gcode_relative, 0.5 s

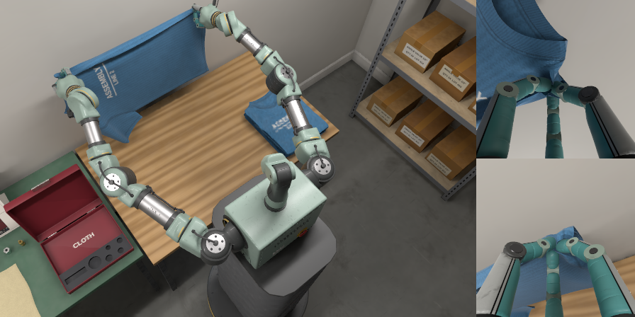R 865 -292 1330, 93 1 -38, -32 -50 -80, 2, tips 0 -8 145, 4 7 144, -12 2 140. L 859 300 1331, 93 1 -37, -1 100 1, 4, tips 0 -1 144, 11 -9 142, -11 -11 145. Base. Camera -277 410 2445, 38 -32 -87, -61 -79 2

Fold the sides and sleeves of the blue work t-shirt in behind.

T1 G91 G1 X-29.6 Y-0.6 Z-17.9 A-0.3 B3.7 C0.0 S21.5
T2 G91 G1 X-29.7 Y0.5 Z-18.2 A0.1 B3.6 C-0.1 S22.0
